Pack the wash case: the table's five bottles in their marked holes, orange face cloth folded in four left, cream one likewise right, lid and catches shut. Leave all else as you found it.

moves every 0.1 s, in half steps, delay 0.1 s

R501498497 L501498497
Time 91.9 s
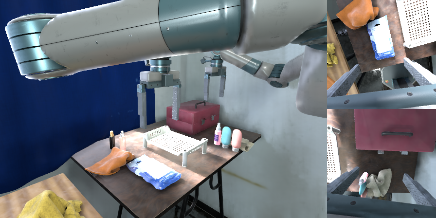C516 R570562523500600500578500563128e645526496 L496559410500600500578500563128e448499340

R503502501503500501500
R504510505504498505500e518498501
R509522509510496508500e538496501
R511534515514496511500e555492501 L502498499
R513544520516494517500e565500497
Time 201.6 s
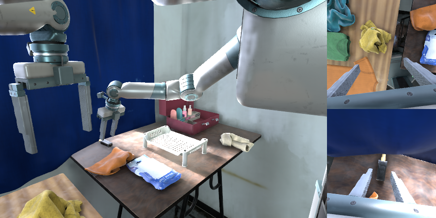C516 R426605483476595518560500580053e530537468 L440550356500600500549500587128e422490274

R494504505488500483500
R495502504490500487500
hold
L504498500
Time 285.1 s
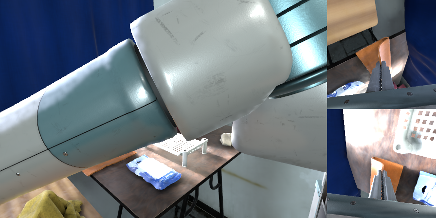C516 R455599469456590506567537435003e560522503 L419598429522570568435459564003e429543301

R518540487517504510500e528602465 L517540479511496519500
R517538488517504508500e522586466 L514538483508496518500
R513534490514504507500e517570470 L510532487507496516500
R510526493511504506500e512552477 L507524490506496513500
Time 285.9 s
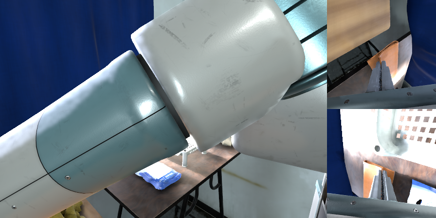C516 R460610466449583521561553440003e567546495 L424610425508567574442443558003e433550292

hold
hold
R502498499500500500514 L498498496501500502514
R502498499500500500513 L498498496501500502513
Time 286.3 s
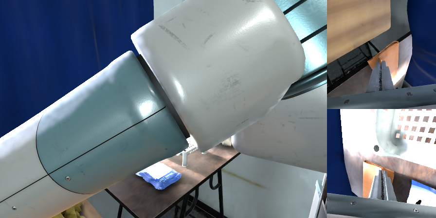C516 R460610466449583522561553441003e567547494 L424610425508567574442443558008e433550292

hold
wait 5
L503496501
hold
hold
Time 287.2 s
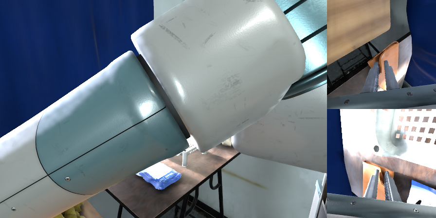C516 R460610466449583521561553441016e568546494 L423610424507567574442442557016e433550291

hold
R506488495 L500490491
R514476492 L500482480499500498500
R521464488e513504499 L499470468
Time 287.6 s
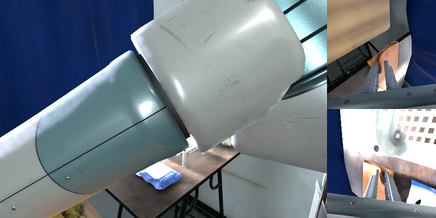C516 R460610466449583521561553441016e568546494 L423609424507567574442442557016e433550292

R525456487e518512496 L500464461
R526458489e518516492 L498466461
R522464490502500499504e513514494 L501470469499500498504
R512474492503496497500e502510495 L501476478
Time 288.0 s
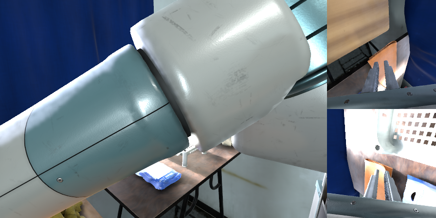C516 R464603464448583521561553441016e570547494 L423604418507567574441443558016e432547286

R505484496503490492500e490508493 L501480487497500497500
R494486496502484486500e477508493 L500480489497500497500
R490486498504478480503e468506492 L501476488496500495500
R488482497505474476500e456494495 L502472484495500494500
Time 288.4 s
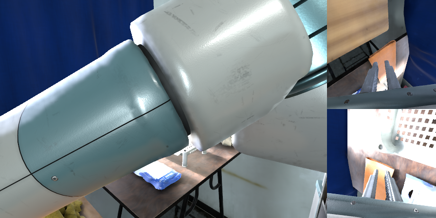C516 R464601463452585520567551445023e570549494 L423601416508568573441445558020e431545284

R488480497506470473503 L502468484495500494505
R489480496507470473500 L502466484493500494500
R489480496507468473503 L502466484493500494500
R489480496507468473500 L500466485493500494500
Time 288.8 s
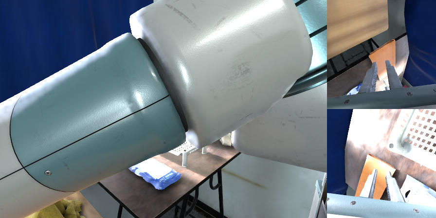C516 R462598463461591516581541459029e563547493 L423596414511570571439449560025e430542282

R488480499507468473503 L500466485493500494500
R488480497506466475500 L502466484493500494500
R488480499508464479504 L500466485493500494505
R491480500507462481500 L502466484494502492500
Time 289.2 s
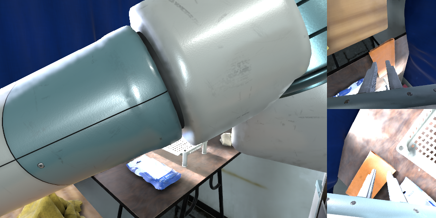C516 R460595463473595513592530477036e554542493 L422591411513572568437453562025e428538282

R491480500507462486503 L502466484494502492503
R492480501506460489500 L502466484493500494500
R493482499506460489504 L502466484493500494500
R491482500506460489500e475472503 L502468484493500494500
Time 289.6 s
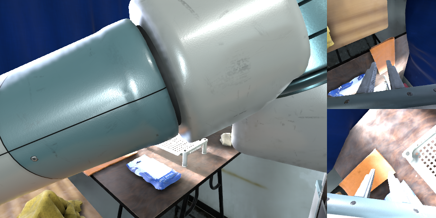C516 R458592463478597512597522499043e549537494 L422586409516574565435458564029e426534281

R492484497506460489503e475472503 L501466482493500494503
R490482498507458490500 L501466482493500494500
R493484499507458490503 L501466482493500494500
R493482499507460490500 L502466484494500492500
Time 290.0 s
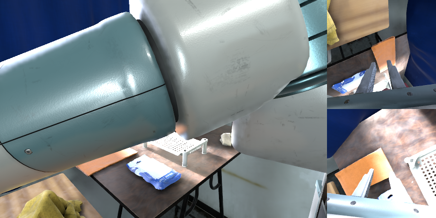C516 R457590463481598510596516522049e545533494 L422581406518576562434462565032e425531280

R494482501506460489504 L500464485494500492504
R494480501506460489500 L502466484494500492500
R492482501506460489503 L502466484493500494500
R491482500507458490500 L502466484493500494500
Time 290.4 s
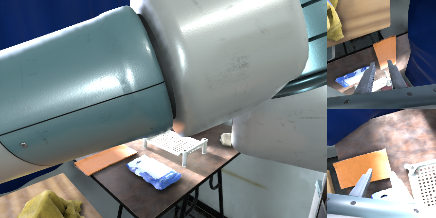C516 R455587463485598510589509544056e542529494 L422576404522577560432468566036e424528280

R493482499505460491503 L502466484493500494503
R493484499505462491500 L501468487493500494500
R494484501505466491500 L501470487494500496500
R496488500503474492500 L502476490496500495500
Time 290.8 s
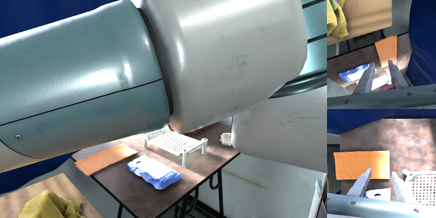C516 R454585463488599510578503563059e539526494 L422570401524579557431472567039e423524280

R498490501502480495500 L503484492
R499492498 L502488495
R500494500502494499504
hold
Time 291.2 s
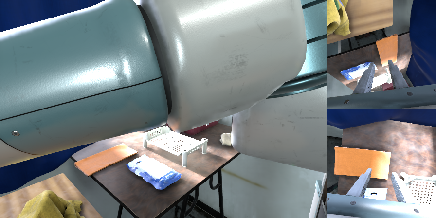C516 R453584463490599510570500571059e537524493 L422568400525579556431474567039e423522280

R502498499 L502498499
R502498499500500500497
hold
hold
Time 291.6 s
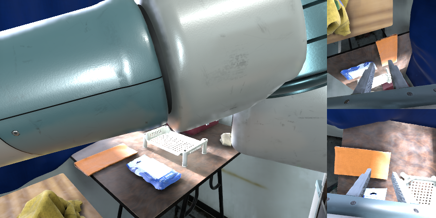C516 R453584463490599510570500571060e536524493 L422568400525579556431474568039e423522280

hold
hold
hold
hold
R504500500
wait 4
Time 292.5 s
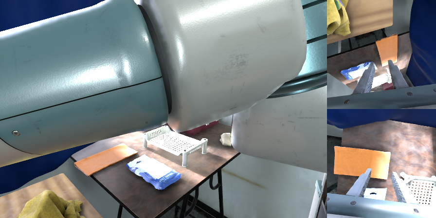C516 R453584463490599510570500571060e536524493 L422568400525579556431474568039e423522280

R501510502
R502524504497498499503
R501542508495498498500e504514498
R502554510490498498495
R502566510489498496500
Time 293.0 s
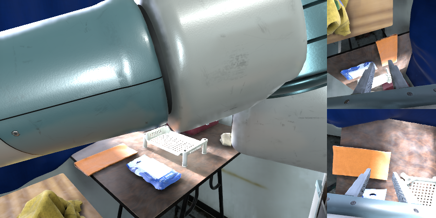C516 R453587464491599509570500572063e537525493 L422568400525579556431474568039e423522280

R503572512488498497500
R505578511489496496500
R504578514488496497500
R503574512490496498500
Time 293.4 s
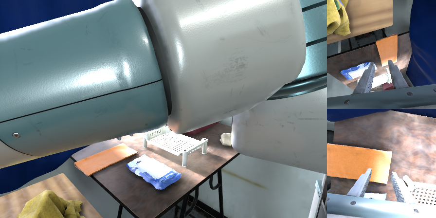C516 R453599466493600502569503573058e539530492 L422568400525579556431474568039e423522280

R503564512490498498503
R503552507493498499500
R502536505495500498495
R502522504497500499500
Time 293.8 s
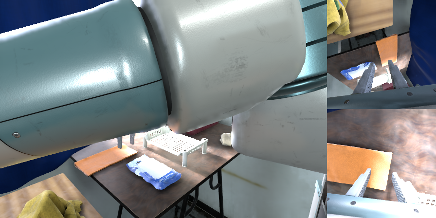C516 R453610468495600496567506574061e540535491 L422568400525579556431474568039e423522280

hold
hold
hold
hold
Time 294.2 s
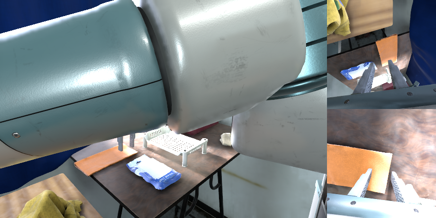C516 R453613468496600495567507574056e540537490 L422568400525579556431474568039e423522280

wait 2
R502500499
R502504499
R502506499
R502508499
R502508499
R502510499
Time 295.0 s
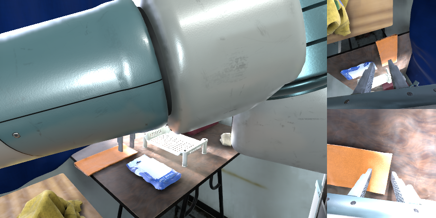C516 R453614468496600495567507573056e540537490 L422568400525579556431474568039e423522280

R504510498
R504510498
R504508498
hold
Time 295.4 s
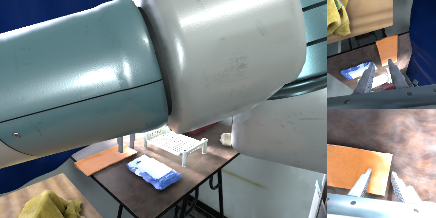C516 R453616468495600495567507573056e540538490 L422568400525579556431474568039e423522280

R502498499
hold
hold
hold
hold
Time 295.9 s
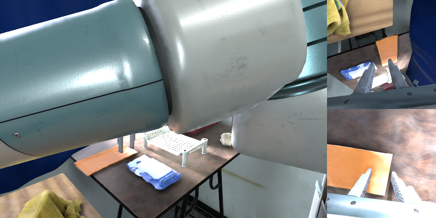C516 R453615468495600495567507573056e540538490 L422568400525579556431474568039e423522280

hold
hold
R502502499
R502504499
hold
R504504498
hold
R504504498500500500492
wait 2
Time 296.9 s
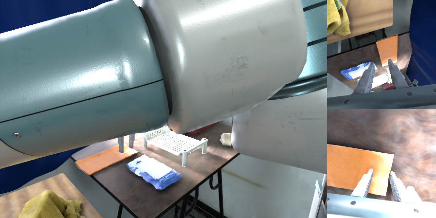C516 R453616468495600495567507573048e540538490 L422568400525579556431474568039e423522280

R504506498
R504506498502500499490
R504506498501500497490
R504506500
hold
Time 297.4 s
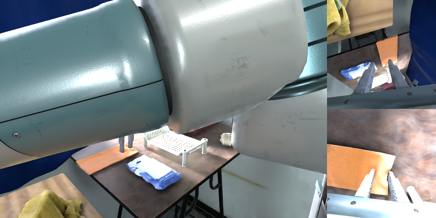C516 R453616468494600495567508573038e540538489 L422568400525579556431474568039e423522280

R504506500502500499493
hold
R505506502
hold
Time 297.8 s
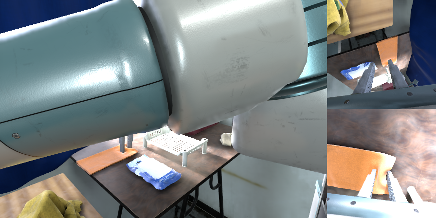C516 R453616468495600495567508573032e540538489 L422568400525579556431474568039e423522280

R505506502501500497490
R505506502501500497490
hold
hold
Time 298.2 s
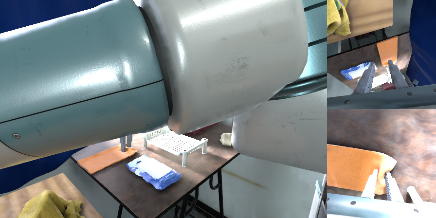C516 R453616468495600495567508574022e540538489 L422568400525579556431474568039e423522280

R505508502501500497493
R505506502
hold
hold
R507508501502500499492
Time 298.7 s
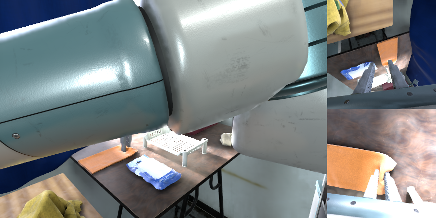C516 R453615468495600495567507574016e539538489 L422568400525579556431474568039e423522280

hold
R507506501
hold
R505508502499500498495
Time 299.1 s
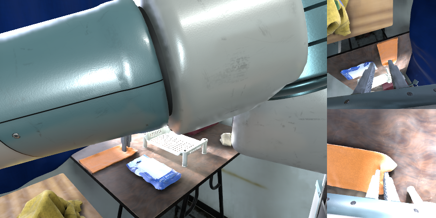C516 R453615468495600495567507574011e540538489 L422568400525579556431474568039e423522280

hold
R505506502499500498495
R505506502502500499495
R505506502502500499495
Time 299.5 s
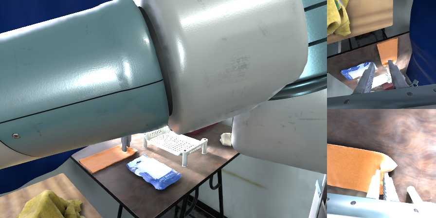C516 R453615468495600494567508574009e540538489 L422568400525579556431474568039e423522280

hold
hold
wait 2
R504496500
R504482498
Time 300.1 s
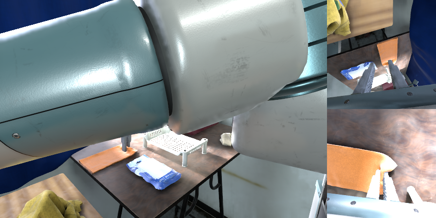C516 R453615468494600495567508574009e540538489 L422568400525579556431474568039e423522280

R502462495
R499442494
R496426491
R496418491
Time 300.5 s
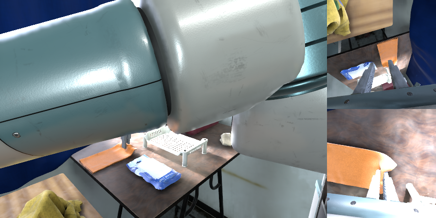C516 R453610467495600495567507574009e540537490 L422568400525579556431474568039e423522280

R496414491502500499500
R499414492
R501412493504502498500
R503414492504502500500e486456508
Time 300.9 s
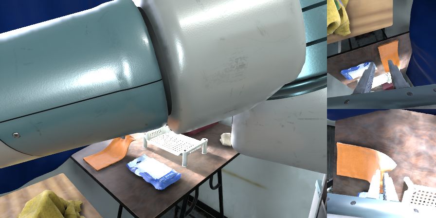C516 R452596466495600496567506574008e538531492 L422568400525579556431474568039e423522280

R504412489504502500500
R504414489504502500500
R504414489504502500500
R505412491504502500500
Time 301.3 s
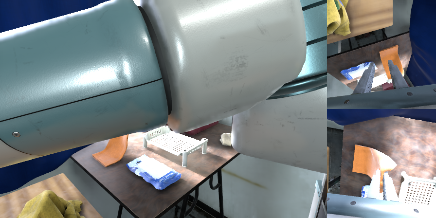C516 R452582465495600499568504573008e536524493 L422568400525579556431474568039e423522280

R505412491506502499500
R505412491
R506414489504500500500
R507414490504502500500e484440503
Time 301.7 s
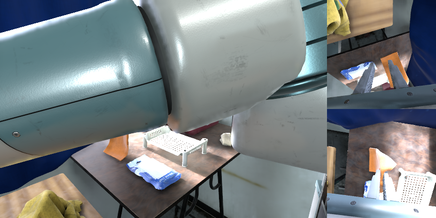C516 R453568463495600502569502572008e534518494 L422568400525579556431474568039e423522280

R505414491504502500500e485426505
R506414493504502500500e486416504
R506420493504502498500e487418501
R506428493504502498500e488430499
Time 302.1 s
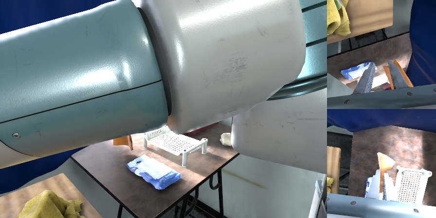C516 R453555462494600504570501572008e533507495 L422568400525579556431474568039e423522280

R504442494e490444498
R505458496502500499500e492458497
R504472498e495474498
Re497488497
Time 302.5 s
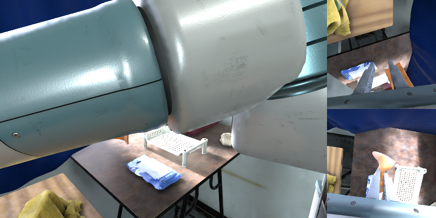C516 R454546461495600506570499571008e532496495 L422568400525579556431474568039e423522280

hold
R502498499
hold
hold
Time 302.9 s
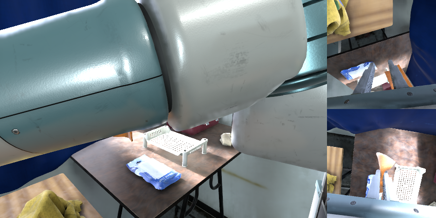C516 R454545461495600506570499571008e532495495 L422568400525579556431474568039e423522280

hold
hold
hold
hold
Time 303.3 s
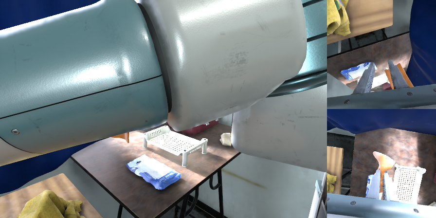C516 R454545461495600506570499571008e532495495 L422568400525579556431474568039e423522280

hold
hold
hold
hold
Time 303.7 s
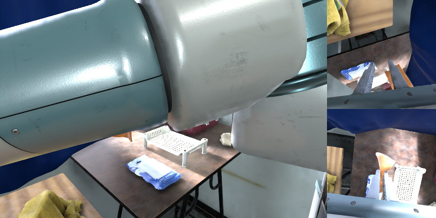C516 R454545461495600506570499571008e532495495 L422568400525579556431474568039e423522280

hold
hold
hold
hold
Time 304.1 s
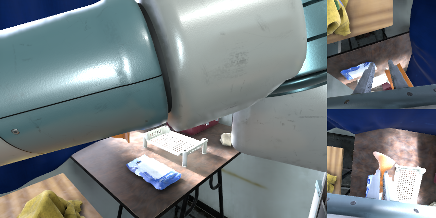C516 R454545461495600506570499571008e532495495 L422568400525579556431474568039e423522280

hold
hold
hold
hold
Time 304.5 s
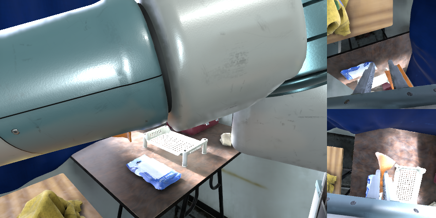C516 R454545461495600506570499571008e532495495 L422568400525579556431474568039e423522280

hold
hold
hold
hold
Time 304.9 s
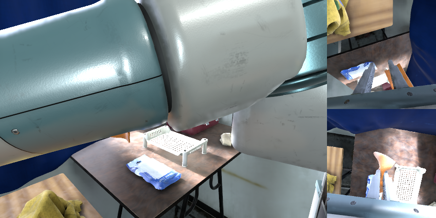C516 R454545461495600506570499571008e532495495 L422568400525579556431474568039e423522280

hold
hold
hold
hold
